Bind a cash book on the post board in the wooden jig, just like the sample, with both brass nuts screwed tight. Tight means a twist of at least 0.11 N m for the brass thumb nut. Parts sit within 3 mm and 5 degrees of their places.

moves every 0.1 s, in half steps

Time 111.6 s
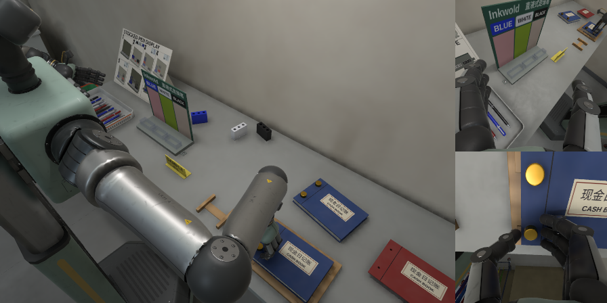C545 R519710358500600500582500442030t500475645i523522646m500523646r477522646e493610296 L359659507585551490496487401126t500576645i523426647m500426647r477426647e267642451

R497500497500504500500t500502500i500499500m500499500r500499500
R497500497500506500500t500505500i500495500m500495500r500495500
R498498499500506500500
R498498499500506500500t500505500i500495500m500495500r500495500
R498498499500506500500t500505500i500496500m500495500r500496500
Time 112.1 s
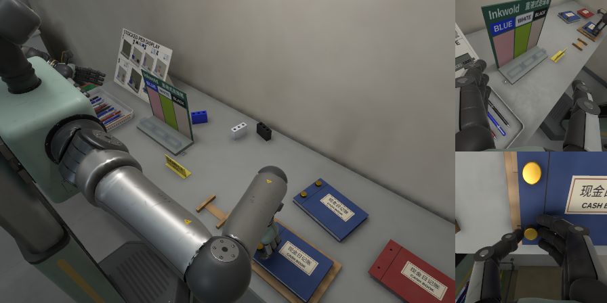C545 R519710358500600500579500438020t500480645i523517646m500518647r477517646e493610296 L359659507585551490496487401126t500576645i523426647m500426647r477426647e267642451

R498500499500514500500t500502500i500499500m500499500r500499500
R498500499500554500500t500510496i500496498m500495498r500496498
R498498499500594500500t500518492i500492497m500491497r500492497
R498498499498612499500t500519491i500492497m500490496r500492497
R501498498498616499500i500493498m500487496r500493498
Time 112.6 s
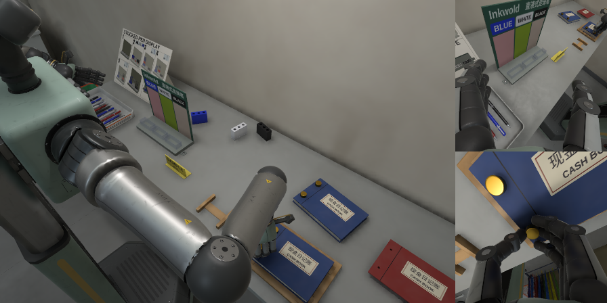C545 R519710358500600500520500402016t500485643i523509644m500519647r477509644e493610296 L359659507585551490496487401126t500576645i523426647m500426647r477426647e267642451

R500498497500616500500t500515494
R501498496500620500500t500513495i500499500r500498500
R500496494498618499500t500511496r500501501
R498498496497616500500t500509497i500502501m500487496r500502501
R497498497499618502500t500508497i500503501m500490497r500503501
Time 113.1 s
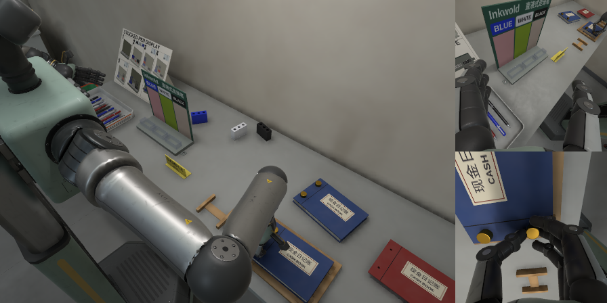C545 R519710358500600500422500437016t500485644i523507644m500519647r477508644e493610296 L359659507585551490496487401126t500576645i523426647m500426647r477426647e267642451

R497498497500616500500t500507497m500491497r500503501
R497498497498618499500t500506498i500503501r500503501
R494498498498616499500t500505498
R496498499500618500500
R496498499500618500500
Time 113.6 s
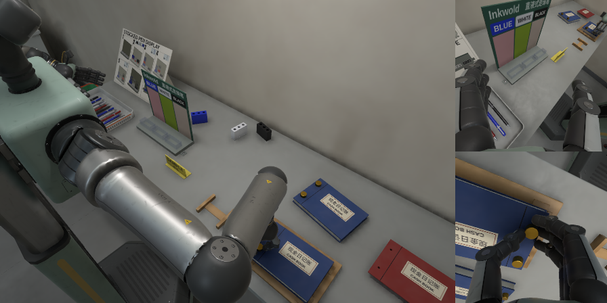C545 R519710358500600500409500541017t500483645i523510645m500518647r477511645e493610296 L359659507585552490496487401126t500576645i523426647m500426647r477426647e267642451

R497498500500620500500t500508497
R496498502500618500500t500509497
R496498502500618500500t500510497i500499500m500491497r500499500
R497498500500618500500
R499498502500620500500
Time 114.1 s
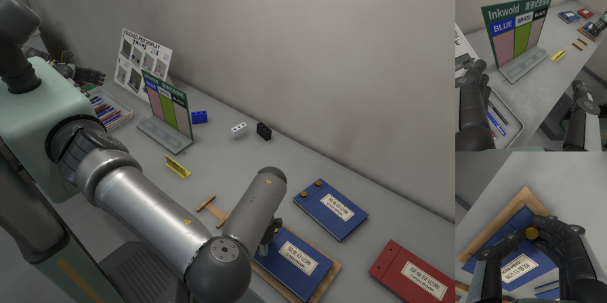C545 R519710358500600500496500600017t500483645i523510645m500518647r477510645e493610296 L359659507585552490496487401126t500576645i523426647m500426647r477426647e267642451

R499498502500616500500t500509497
R497498503500616500500t500507497i500501500m500492497r500501500
R499498504500616500500m500492498
R500498503500618500500t500506498i500501501m500493498
R500498503500616500500
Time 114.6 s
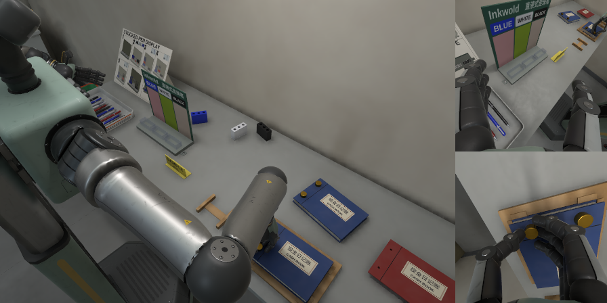C545 R519710358499600500586501550017t500482645i523511645m500518647r477511645e493610296 L359659507585551490496487401126t500576645i523426647m500426647r477426647e267642451

R500498503500620500500t500508497
R502498501498612499500m500493498
R502498501500568497500
R502498501501524498500t500507498
hold
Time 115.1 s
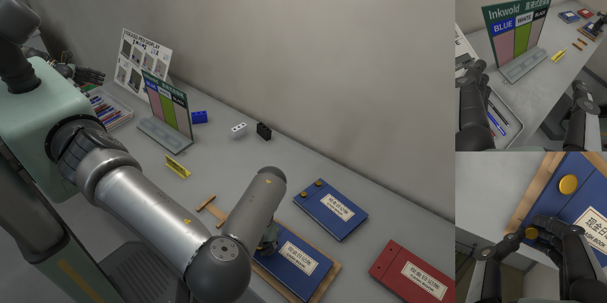C545 R519710358500600500599500488017t500483645i523511646m500518647r477511645e493610296 L358659507585551490496487401126t500576645i523426647m500426647r477426647e267642451

hold
R502498501500496500500t500505498m500494498
R502498501500486500500t500502499m500498499
R502496501500446500500t500499500m500501500
R500496500501404498500i500501500r500501500
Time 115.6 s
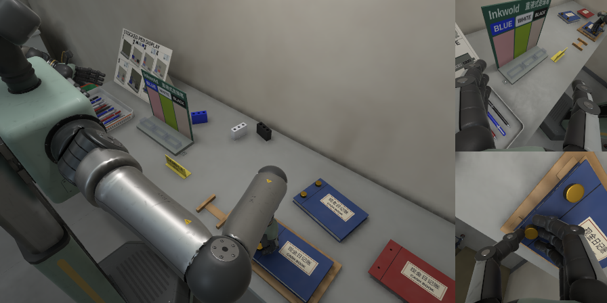C545 R519710358500600500599500515020t500481645i523511646m500518647r477511645e493610296 L359659507585551490496487401126t500576645i523426647m500426647r477426647e267642451

R500496500501386498500t500499500i500502500m500501500r500502500
R498496499500380500500m500502500
R498496499500382500500t500498499i500504500m500504500r500504500
R498498499502382501500t500495500i500508501m500505500r500508501
R500498500502382501500t500495500i500509501m500503500r500508501
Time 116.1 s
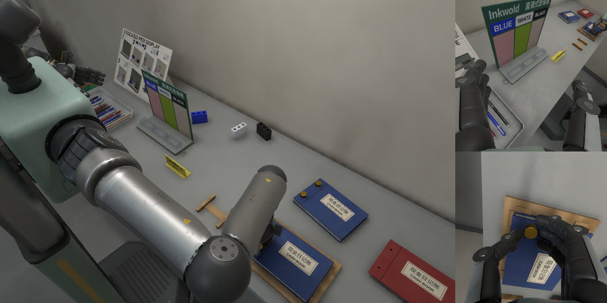C545 R519709358500600500531500595027t500478645i523517646m500523647r477517645e493609296 L359659507585551490496487401126t500576645i523426647m500426647r477426647e267642451

R500500500500382500500t500497500m500501500r500506501
R498500499500380500500r500504501
R497498497500382500500i500502500
R497498497500382500500
R498500499502384501500
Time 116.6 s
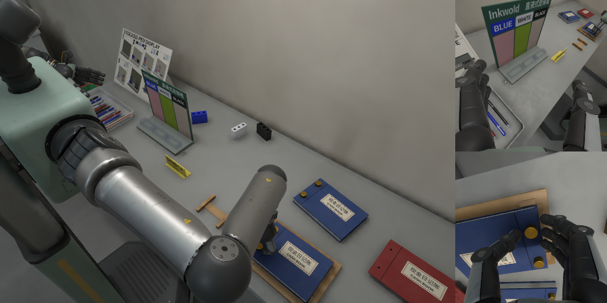C545 R519709358500600500428500570029t500476645i523522647m500523647r477522646e493609296 L359659507585551490496487401126t500576645i523426647m500426647r477426647e267642451

R498500499502382501500
R498498499501382498500
R498498499501382498500
R498498499500382500500
R498498499502380501500
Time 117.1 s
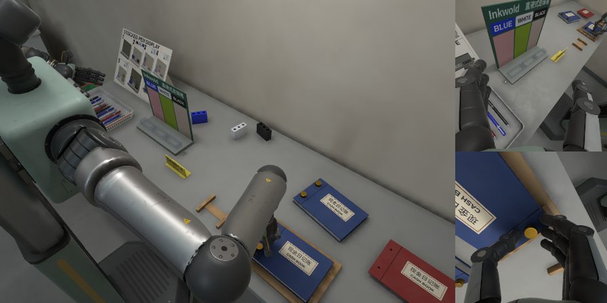C545 R519709358500600500405500468029t500476645i523522647m500523647r477522646e493609296 L359659507585551490496487401126t500576645i523426647m500426647r477426647e267642451

R500500500502380501500
R498500499501382498500
R498498499501382498500
R498498499500382500500
R500498500500382500500
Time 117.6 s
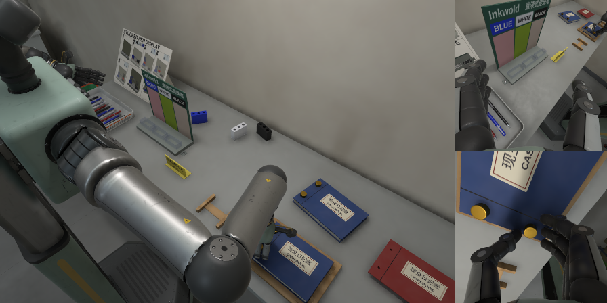C545 R519710358500600500487500401029t500476645i523522647m500523647r477522646e493609296 L359659507585551490496487401126t500576645i523426647m500426647r477426647e267642451

R500500500502380501500
R498502499502382501500
R498504499503382500500
R498502499501390498500
R498500499500430500500
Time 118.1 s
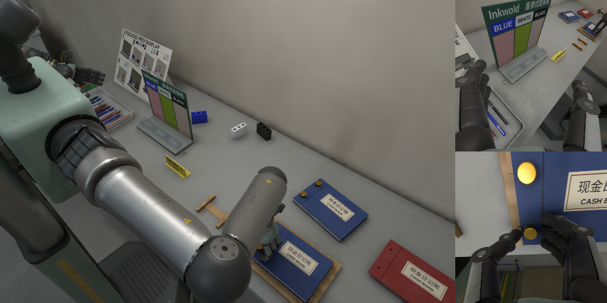C545 R519710358500600500579500438029t500476645i523522647m500523647r477522646e493609296 L359659507585551490496487401126t500576645i523426647m500426647r477426647e267642451

hold
hold
hold
R500498500500502500500t500503500i500497500m500496500r500497500
R500498500500506500500t500505500i500495500m500494500r500495500
R500498500501508498500m500494500
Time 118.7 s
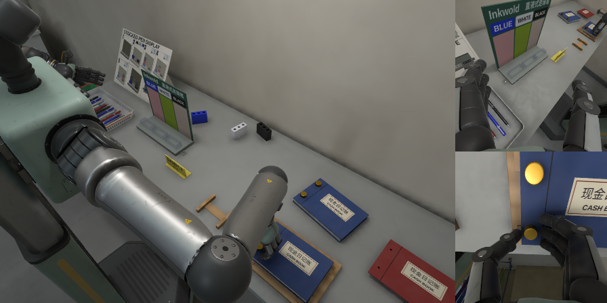C545 R519710358499600500580501441025t500478645i523520647m500520647r477520646e493610296 L359659507585551490496487401126t500576645i523426647m500426647r477426647e267642451

R498498499501508498500t500505500i500495500m500494500r500495500
R498498499500506500500t500501500i500499500m500499500r500499500
R498500499500514500500t500509497i500496499m500495498r500496499
R498500499500552500500t500517493i500493497m500490496r500493497
R498498499497594500500t500520490i500491496m500488495r500491496
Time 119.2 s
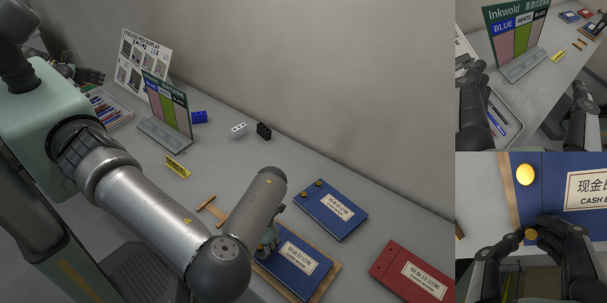C545 R519710358500600501567501426017t500482644i523514646m500517647r477514645e493609296 L359659507585551490496487401126t500576645i523426647m500426647r477426647e267642451

R500498497497614500500t500517492
R500498497500618500500t500515494i500496499m500485495r500496499
R498498496500618500500t500513495
R498498496498616499500r500500501
R497498497498616499500t500512496
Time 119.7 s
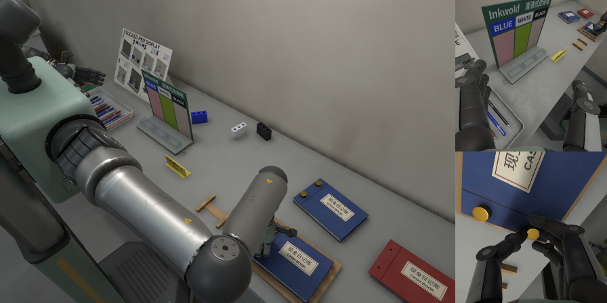C545 R519710358500600500465500406016t500485643i523507643m500519647r477507643e493610296 L359659507585551490496487401126t500576645i523426647m500426647r477426647e267642451

R497498497500616500500t500510496i500501501m500485495
R496498499500618500500t500509497m500488497r500501501
R494498500500618500500t500507497i500502501m500489497r500502501
R494498500500618500500t500506498i500503501m500490497r500503501
R497498500500616500500t500504498
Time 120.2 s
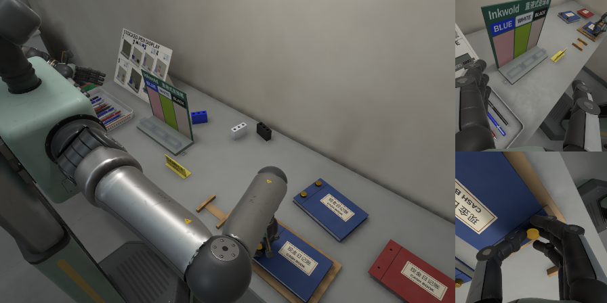C545 R519710358500600500401500488016t500484644i523509644m500519647r477509644e493609296 L359659507585552490496487401126t500576645i523426647m500426647r477426647e267642451

R497498500500618500500t500504499i500503501m500491497r500503501
R497498503500620500500t500504499m500490497
R497498503500616500500
R499500502500616500500t500506498
R500498503500616500500
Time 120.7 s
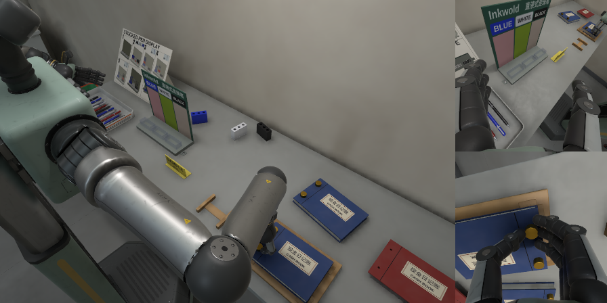C545 R519710358500600500444500583017t500483645i523512645m500517647r477512645e493609296 L359659507585551490496487401126t500576645i523426647m500426647r477426647e267642451

R500498503500616500500
R502500501500618500500t500506498m500493498
R502500501500618500500
R502498501500620500500
R502498501500616500500t500506498
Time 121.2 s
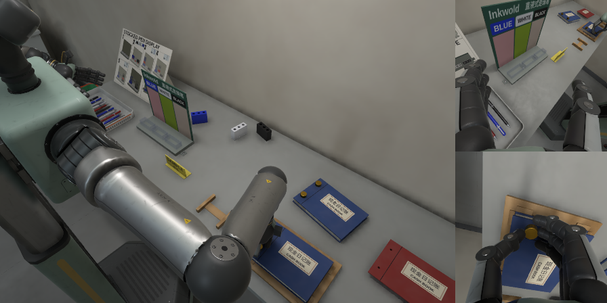C545 R519710358500600500548500588017t500482645i523512645m500517647r477512645e493609296 L358659507585551490496487401126t500576645i523426647m500426647r477426647e267642451

R502498501498616499500
R500500500498616499500
R500500500500618500500
R501498498500610500500
R501498498500568500500
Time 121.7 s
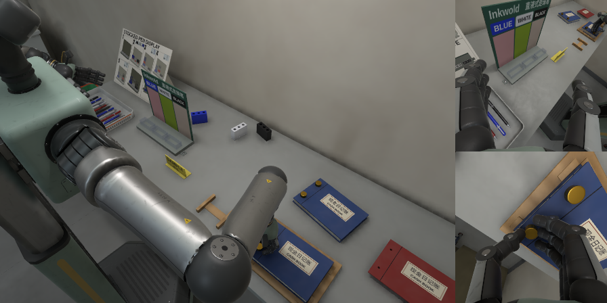C545 R519710358500600500600500500017t500482645i523512645m500517647r477512645e493609296 L358659507585551490496487401126t500576645i523426647m500426647r477426647e267642451

R501500498500526500500
hold
hold
R500498500498496499500t500504498m500495498
R500498500500486500500t500501499m500498499
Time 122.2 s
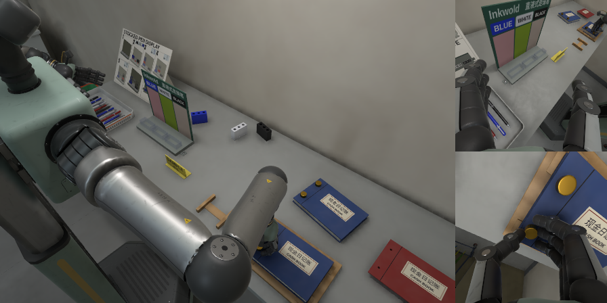C545 R519710358500600500599500489017t500482645i523512645m500517647r477512645e493610296 L358659507585551490496487401126t500576645i523426647m500426647r477426647e267642451

R501498498500450500500t500499500m500501500
R501496498501410498500i500501500r500501500
R498496499501394498500i500502500m500501500r500502500
R498496499500390500500t500500499i500502500m500502500r500502500
R500496500500390500500t500498500i500504500m500504500r500504500
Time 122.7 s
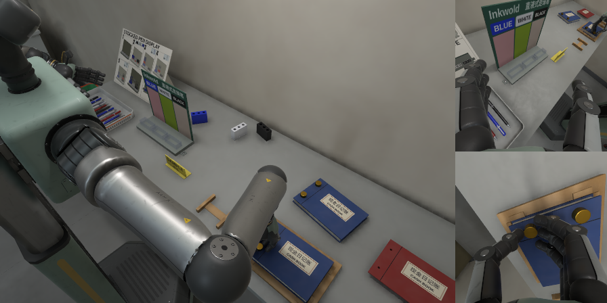C545 R519710358500600500580500560020t500480645i523513645m500518647r477513645e493609296 L359659507585551490496487401126t500576645i523426647m500426647r477426647e267642451

R500498500502388501500t500494500i500507501m500505500r500507501
R498498499502388501500t500494500i500507501r500507501
R497500500500390500500t500497500i500506501r500506501
R497500500500390500500
R496500499500388500500t500501500
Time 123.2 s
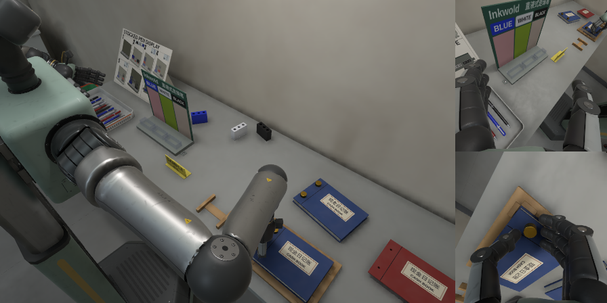C545 R519709359500600500499500600030t500475645i523521646m500523647r477521646e493610296 L359659507585551490496487401126t500576645i523426647m500426647r477426647e267642451

R497498497500390500500m500500499
R498498499502388501500r500501500
R500498500502388501500
R498498499501390498500
R498498499501388498500
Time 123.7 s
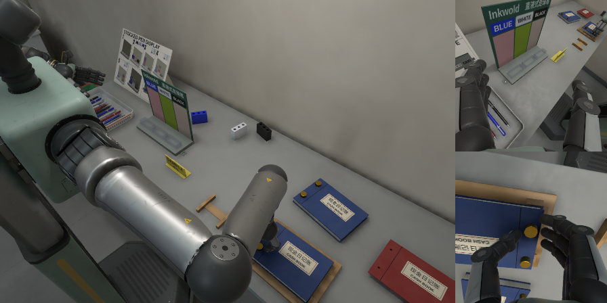C545 R519709358500600500409500542029t500476645i523522646m500523646r477522646e493609296 L359659507585551490496487401126t500576645i523426647m500426647r477426647e267642451

R498498499500388500500
R498500499502388501500
R498500499502390501500
R500500497501390498500
R498500499501392498500
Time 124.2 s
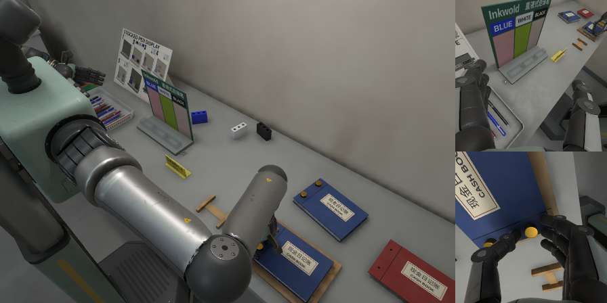C545 R519709358500600500417500444029t500476645i523522646m500523646r477522646e493609296 L359659507585551490496487401126t500576645i523426647m500426647r477426647e267642451

R498500499500388500500
R498500499500390500500
R498502499500390500500
R500502500502398501500
R500500500502434501500
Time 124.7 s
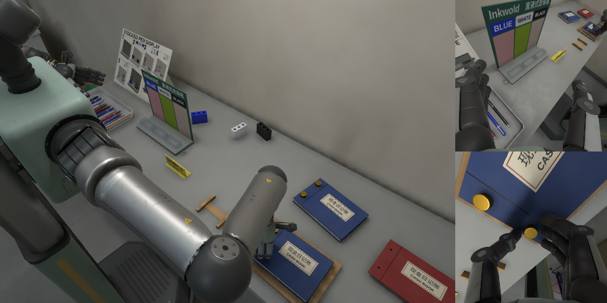C545 R519710358499600500505500400029t500476645i523522646m500523646r477522646e493610296 L359659507585551490496487401126t500576645i523426647m500426647r477426647e267642451

hold
hold
hold
R498500499501504498500t500504499i500498500m500497500r500497500
R498500499501506498500t500506499i500496500m500496500r500495500
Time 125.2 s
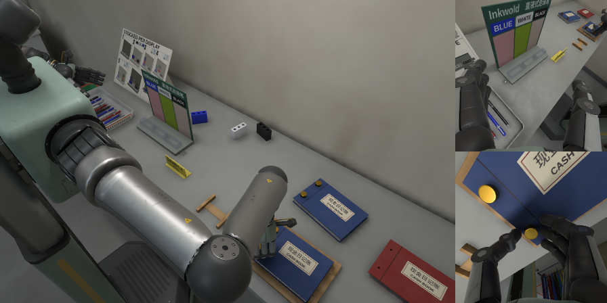C545 R519710358500600500514501401028t500476645i523521646m500522646r477522646e493609296 L359659507585551490496487401126t500576645i523426647m500426647r477426647e267642451

R498500499500506500500t500505500m500496500
R497500500500506500500t500504500i500496500m500496500r500495500
R498500499500506500500t500504500i500496500m500496500r500496500
R498498499500514500500m500496500
R498498499500552500500t500508497i500498499m500497499r500497499
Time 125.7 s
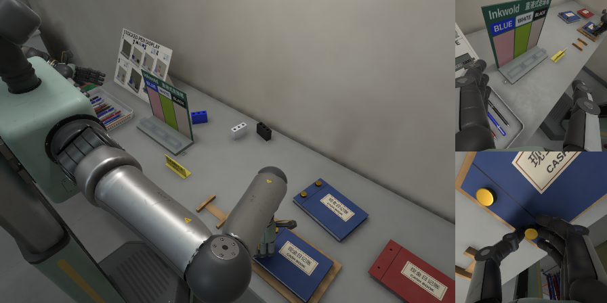C545 R519710358500600501506501400019t500481645i523516646m500518647r477515646e493609296 L359659507585551490496487401126t500576645i523426647m500426647r477426647e267642451

R498500499498594499500t500516493i500494498m500493497r500493497
R498500499497612500500t500519491i500493497m500490496r500492496
R498498499499616502500t500515493i500495498r500495498
R497498497500616500500t500514494i500496499m500487496r500497499
R495498496498616499500t500512495i500499500
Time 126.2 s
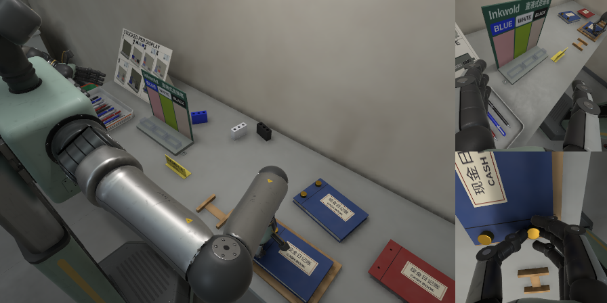C545 R519710358500600500420500440016t500486643i523509643m500519647r477508643e493610296 L359659507585552490496487401126t500576645i523426647m500426647r477426647e267642451

R494498498500616500500t500511496r500499500
R494498500500618500500r500500501
R494498500500616500500t500510496m500488496r500501501
R496498502500618500500i500501501m500489497
R496498502500616500500t500509497i500502501m500490497r500502501
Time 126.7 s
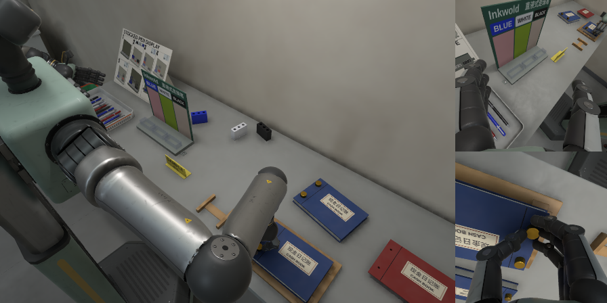C545 R519710358500600500410500544016t500485644i523509644m500519647r477508644e493609296 L359659507585552490496487401126t500576645i523426647m500426647r477426647e267642451

R497498503500616500500t500508497i500502501
R496498505500618500500t500507497m500491497
R497498503500616500500t500507497i500502500r500502500
R499498504500618500500t500507498i500502501m500492498
R499498504500616500500m500493498
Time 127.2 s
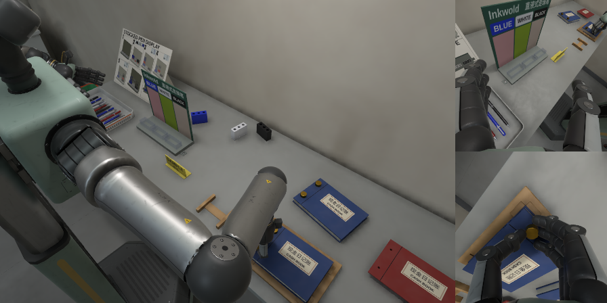C545 R519710358500600500497500600017t500484644i523511645m500518646r477510645e493609296 L359659507585551490496487401126t500576645i523426647m500426647r477426647e267642451

R500498506500616500500t500508497m500492497
R502498504500618500500t500509496i500499499
R502498504501618498500t500509497m500493498
R502498501500618497500
R502498501498618499500t500509497r500499500
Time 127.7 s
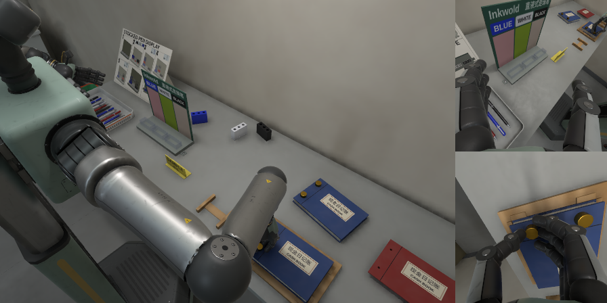C545 R519710358500600500587500549017t500483645i523511644m500518647r477511645e493609296 L358659507585551490496487401126t500576645i523426647m500426647r477426647e267642451

R502498501500610500500t500510496m500492497
R503498500500568500500m500491497
R503498500501526498500
Rt500509497
hold
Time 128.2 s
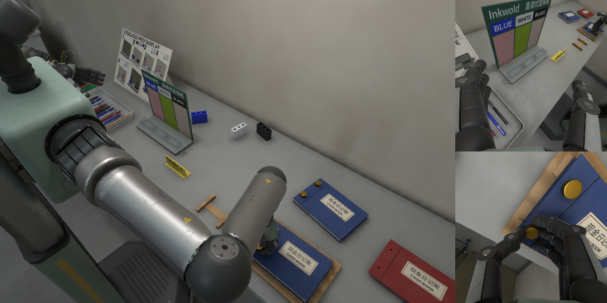C545 R518710358500600500600500498016t500484644i523511644m500518647r477510645e493609296 L358659507585551490496487401126t500576645i523426647m500426647r477426647e267642451

R503500500500498500500t500507498m500494498
R503500500500496500500t500502499m500498499
R503500500500494500500t500500499m500501500
R503498500500494500500t500499500i500501500r500501500
R501494498500494500500i500502500m500501500r500502500
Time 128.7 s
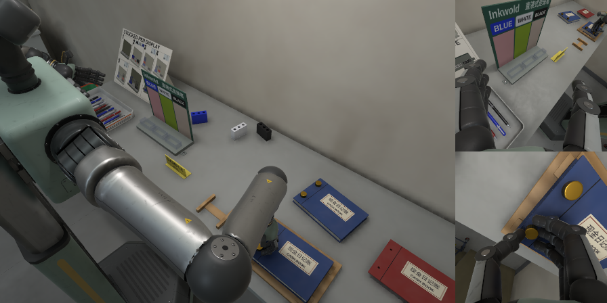C545 R519710358499600500600501501019t500482645i523511644m500519647r477510645e493610296 L358659507585551490496487401126t500576645i523426647m500426647r477426647e267642451

R500476500t500499500m500502500
R500460500501494498500t500498499i500504500m500504500r500504500
R498462499501468498500t500494500i500508501m500507500r500510501
R497474497500442500500t500490500i500513502m500509500r500514502
R497488500500434500500t500488501i500515502m500511500r500515502
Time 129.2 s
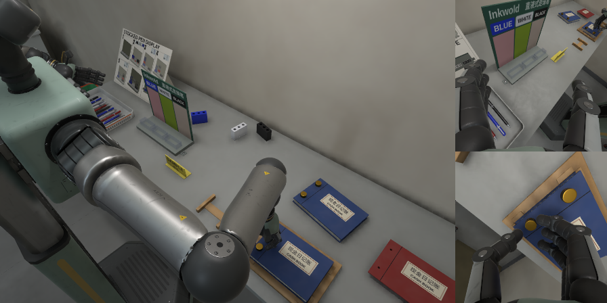C545 R519703358500600500597500524031t500477645i523519645m500525647r477519645e492605295 L359659507585551490496487401126t500576645i523426647m500426647r477426647e267642451

R498496499500442500500t500489500i500514501m500509500r500513501
R498498499500464500500t500492500m500505500r500509500
hold
hold
hold
Ri500501500r500501500
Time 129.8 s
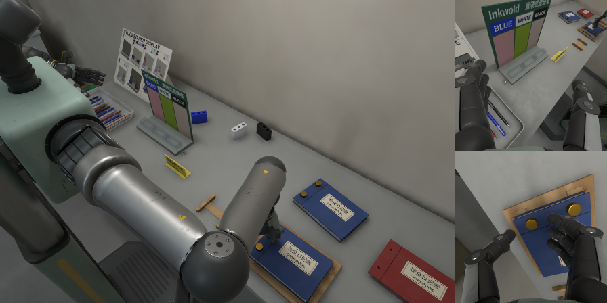C545 R519703358500600500587500550050t500466645i523533646m500533647r477533646e492605295 L359659507585551490496487401126t500576645i523426647m500426647r477426647e267642451

Rt500494502i500511502m500506502r500511502
Rt500483504i500530502m500519503r500529502
Rt500467502i500549495m500532501r500548496
Rt500467499i500550487m500533498r500555483
Rt500473496i500540482m500523497r500541481
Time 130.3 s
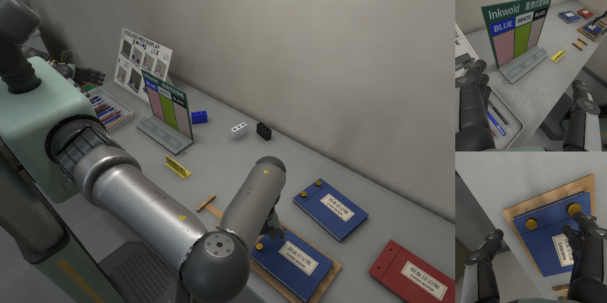C545 R519703358500600500587500550105t500440649i523579644m500562649r477579644e492605295 L359659507585551490496487401126t500576645i523426647m500426647r477426647e267642451

Rt500485496i500519489
Rt500492498i500512491r500510492
Rt500496499
R498500499500492500500t500501499m500499499
R498500499500458500500t500506500m500496500
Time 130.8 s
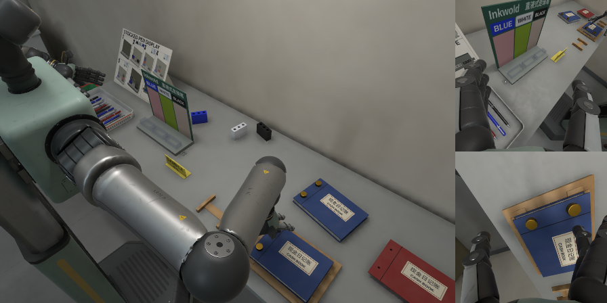C545 R519703358500600500585500552126t500425645i523602630m500573647r477602629e492605295 L359659507585551490496487401126t500576645i523426647m500426647r477426647e267642451

R500498500500422500500t500509500m500492500
R500498500500406500500t500510500m500491500
R498500499500404500500t500510499m500490499
R497500497502400501500t500508499m500490499
R498498499502400501500t500506500m500489500
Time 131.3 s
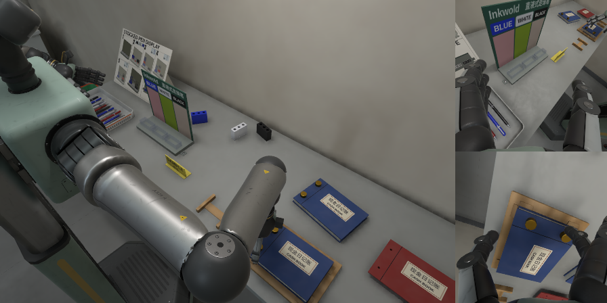C545 R519703358500600500519500598102t500439645i523602629m500559646r477602629e493605295 L359659507585551490496487401126t500576645i523426647m500426647r477426647e267642451

R498498499500404500500t500505500m500489500
R498500499501404498500t500506500m500489500
R498500499501402498500t500507500m500489500
R498498499500400500500t500508499m500488500
R500498500500404500500t500509499m500488500e501508498
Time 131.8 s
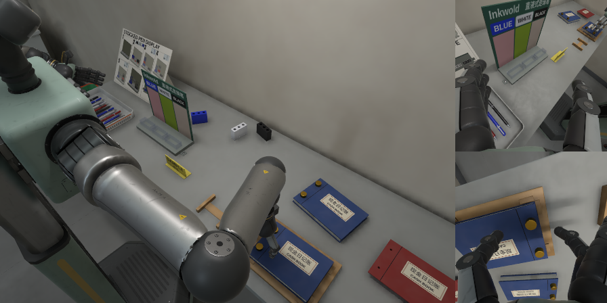C545 R519703358500600500434500575077t500447645i523602629m500542647r477602629e493605295 L359659507585551490496487401126t500576645i523426647m500426647r477426647e267642451

R500498500502402501500t500509500m500488500
R498498499502400501500t500509500m500488500
R498500499500404500500t500509500m500495500
R498500499501402498500t500509500m500495500
R498500499501408498500t500510500
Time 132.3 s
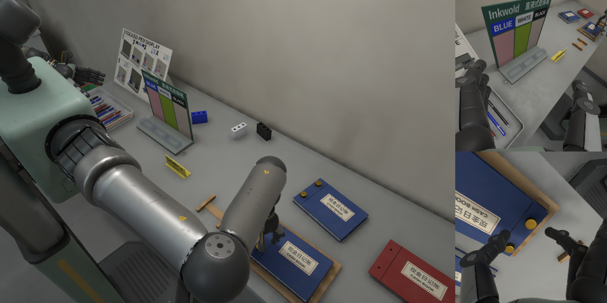C545 R519703358500600500400500493052t500459645i523602629m500529647r477602629e492605295 L359659507585551490496487401126t500576645i523426647m500426647r477426647e267642451

R498508499500444500500t500511500
R498518499500478500500t500502500m500496499
R498524499t500509498i500498502m500484496r500499501
R498524499t500502500i500500499m500501500r500501500
R498520499t500502500m500503501
